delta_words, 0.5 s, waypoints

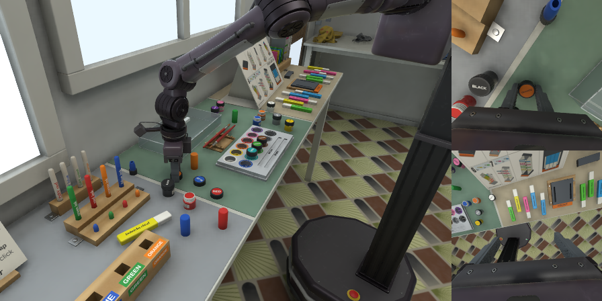R 397 171 1297, 0 100 0, 55 0 83, 110. L -122 515 707, 0 100 0, -6 0 100, 34. Base. Camera 529, 2 52 85, 100 -4 0

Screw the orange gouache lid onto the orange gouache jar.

R right 1 L right 3 up 77 away 3 ccw 1 close 10 B500500500
